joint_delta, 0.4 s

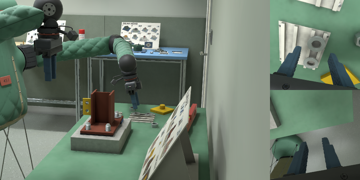R joints 125 71 -99 102 -73 111 25, 659 -520 336, 0 0 -100, 14 -99 0, 28. L joints 98 47 -96 116 -98 84 -103, 737 169 60, 21 3 -98, -14 99 0, 53. Torso joints 553. Camera 1267 -1611 602, -28 93 -24, 96 29 2

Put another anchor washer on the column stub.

L494501498500493495500500
